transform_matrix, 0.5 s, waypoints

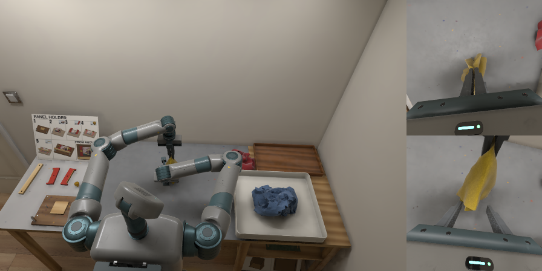R 534 -13 94, 47 2 -88, 5 -100 1, 76. L 638 -17 179, 0 0 -100, 6 -100 0, 4. Base. Camera -354 -232 1349, 71 2 -70, 5 -100 2
right matrix: 0.880 0.053 0.471 0.534 0.049 -0.999 0.020 -0.013 0.472 0.005 -0.882 0.094; gripper: 0.076
left matrix: 0.998 0.058 -0.002 0.638 0.058 -0.998 -0.004 -0.017 -0.002 0.004 -1.000 0.179; gripper: 0.004
base: 0.000 0.000 0.000

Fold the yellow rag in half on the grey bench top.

right matrix: 0.880 0.052 0.472 0.548 0.048 -0.999 0.020 -0.012 0.472 0.005 -0.881 0.101
left matrix: 0.998 0.057 -0.002 0.638 0.057 -0.998 -0.004 -0.017 -0.003 0.004 -1.000 0.179; gripper: 0.000
